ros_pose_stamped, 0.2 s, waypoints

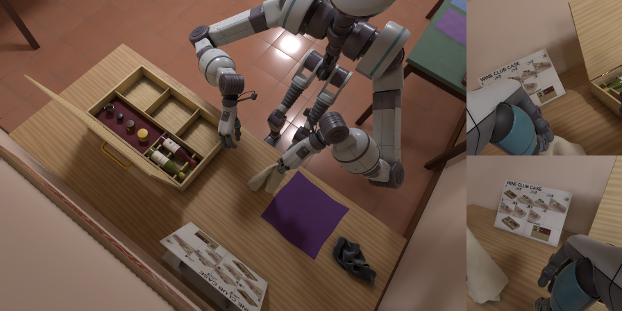R 624 -100 1013, -3 40 -92, 100 9 0, 18, tips 21 39 153, 30 77 154, 6 77 154. L 637 122 1130, -2 -22 -98, -100 8 0, 0, tips 16 -52 151, 30 -57 153, 7 -62 154. Base. Camera 1156 166 2197, -36 -18 -91, -59 80 8
right_pose: {position: {x: 0.6240, y: -0.0997, z: 1.0126}, orientation: {x: -0.660, y: -0.723, z: -0.139, w: 0.151}}
right_gripper: {position: 0.0180}
right_thumb: {thumb_x: 0.0210, thumb_y: 0.0389, thumb_z: 0.1529}
right_index: {index_x: 0.0296, index_y: 0.0772, index_z: 0.1543}
right_middle: {middle_x: 0.0060, middle_y: 0.0775, middle_z: 0.1543}
left_pose: {position: {x: 0.6370, y: 0.1215, z: 1.1300}, orientation: {x: 0.675, y: -0.730, z: 0.074, w: 0.080}}
left_gripper: {position: 0.0000}
left_thumb: {thumb_x: 0.0164, thumb_y: -0.0522, thumb_z: 0.1514}
left_index: {index_x: 0.0296, index_y: -0.0573, index_z: 0.1530}
left_middle: {middle_x: 0.0072, middle_y: -0.0622, middle_z: 0.1544}
base: {forward: 0.0000, left: 0.0000, turn_left: 0.000}

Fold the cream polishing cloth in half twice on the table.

right_pose: {position: {x: 0.6229, y: -0.0974, z: 1.0142}, orientation: {x: -0.657, y: -0.713, z: -0.165, w: 0.179}}
right_gripper: {position: 0.0231}
right_thumb: {thumb_x: 0.0210, thumb_y: 0.0369, thumb_z: 0.1529}
right_index: {index_x: 0.0296, index_y: 0.0792, index_z: 0.1542}
right_middle: {middle_x: 0.0060, middle_y: 0.0795, middle_z: 0.1543}
left_pose: {position: {x: 0.6409, y: 0.1256, z: 1.1532}, orientation: {x: 0.673, y: -0.728, z: 0.091, w: 0.101}}
left_thumb: {thumb_x: 0.0255, thumb_y: -0.0830, thumb_z: 0.1365}
left_index: {index_x: 0.0281, index_y: -0.0372, index_z: 0.1424}
left_middle: {middle_x: 0.0069, middle_y: -0.0509, middle_z: 0.1478}
base: {forward: 0.0000, left: -0.0002, turn_left: 0.000}
